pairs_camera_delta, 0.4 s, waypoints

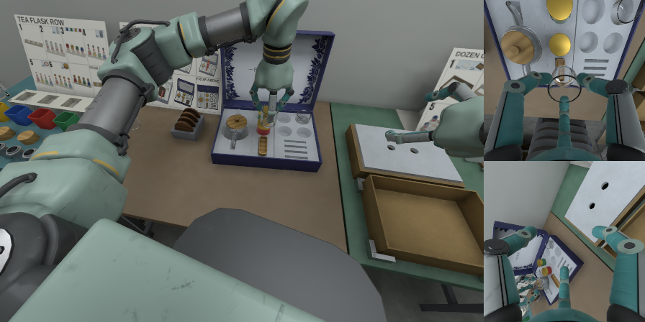R 376 -75 398, 16 -22 96, -16 96 25, 95, tips 0 -56 147, 49 28 147, -48 28 147. L 80 -144 542, 3 57 82, 90 -37 22, 45, tips 0 31 146, 27 -15 146, -26 -15 146. Base. Head 22 52. Camera 520, 0 -61 -79

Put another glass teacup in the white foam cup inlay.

R: position x=+0 y=+0 z=+0 grip=+1 thumb thumb_x=+0 thumb_y=+0 thumb_z=+1 index index_x=+0 index_y=+0 index_z=+0 middle middle_x=+0 middle_y=+0 middle_z=+0 | L: position x=+68 y=-39 z=+40 rotation rx=+0.4 ry=+0.2 rz=-0.1 grip=-15 thumb thumb_x=+0 thumb_y=-9 thumb_z=-3 index index_x=-10 index_y=+8 index_z=-4 middle middle_x=+9 middle_y=+5 middle_z=-3 | base forward=+0 left=+0 turn_left=+0.0 | head pan=+0.1 tilt=+0.0
